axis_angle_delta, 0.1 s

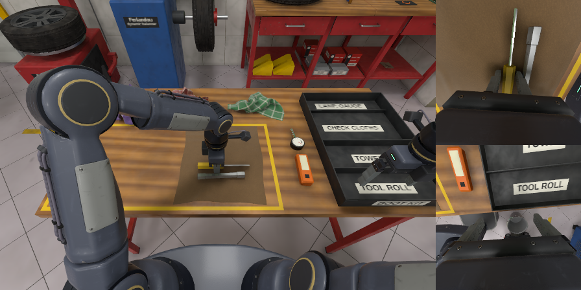R 294 -432 150, 0 0 -100, 0 -100 0, 110. L 426 4 18, 0 0 -100, -100 -1 0, 33. Base. Head 0 52. Camera 47 -1 617, 61 0 -79, 0 -100 0

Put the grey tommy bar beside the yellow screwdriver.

right position: 0.0 0.0 0.0; rotation: -0.15 -0.99 -0.01 0.1
left position: 0.0 0.0 0.0; gripper: 3.9
base: 0.0 0.0 0.0
